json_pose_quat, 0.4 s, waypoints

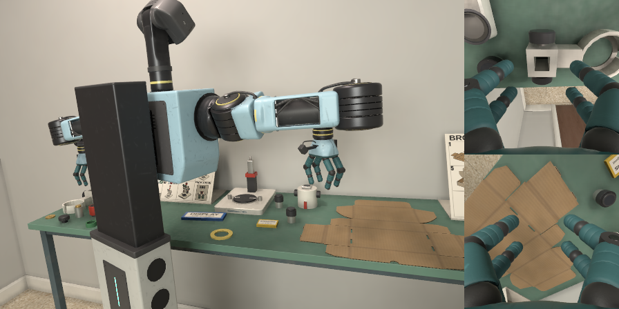R 376 -316 961, 0 0 -100, 34 94 0, 50, tips 19 -33 131, 19 33 131, -19 33 131, -19 -32 131. L 150 737 885, 0 0 -100, -95 -30 0, 63, tips 19 40 131, 19 -40 131, -19 -39 131, -19 40 131. Base. Camera -527 -737 1262, 74 64 -20, 64 -76 -7
{"right": {"position": [0.376, -0.316, 0.961], "rotation": [0.002, 0.171, 0.985, 0.000], "gripper": 0.050, "thumb": [0.019, -0.033, 0.131], "index": [0.019, 0.033, 0.131], "middle": [-0.019, 0.033, 0.131], "ring": [-0.019, -0.032, 0.131]}, "left": {"position": [0.150, 0.737, 0.885], "rotation": [0.000, -0.806, 0.591, 0.000], "gripper": 0.063, "thumb": [0.019, 0.040, 0.131], "index": [0.019, -0.040, 0.131], "middle": [-0.019, -0.039, 0.131], "ring": [-0.019, 0.040, 0.131]}, "base": [0.000, 0.000, 0.000]}

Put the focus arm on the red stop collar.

{"right": {"rotation": [0.002, 0.171, 0.985, 0.001], "ring": [-0.019, -0.033, 0.131]}, "left": {"position": [0.149, 0.734, 0.832], "rotation": [0.000, -0.809, 0.588, 0.001], "index": [0.019, -0.039, 0.131], "middle": [-0.019, -0.040, 0.131], "ring": [-0.019, 0.039, 0.131]}, "base": [0.000, 0.000, -0.001]}
